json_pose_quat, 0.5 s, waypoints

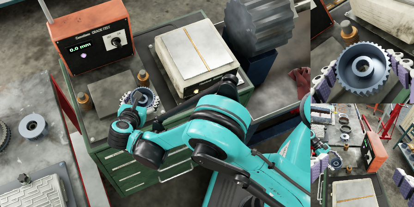R 428 -278 501, 80 36 -48, 45 -89 7, 116. L 613 -64 72, 14 -80 -58, -99 -17 0, 88. Camera 326 383 1007, 22 -42 -88, -92 -38 -5
{"right": {"position": [0.428, -0.278, 0.501], "rotation": [0.086, -0.832, -0.217, -0.503], "gripper": 0.116}, "left": {"position": [0.613, -0.064, 0.072], "rotation": [0.295, 0.680, -0.573, 0.349], "gripper": 0.088}}

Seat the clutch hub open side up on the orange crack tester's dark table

{"left": {"position": [0.686, -0.058, 0.075], "rotation": [0.217, 0.781, -0.427, 0.401], "gripper": 0.078}}
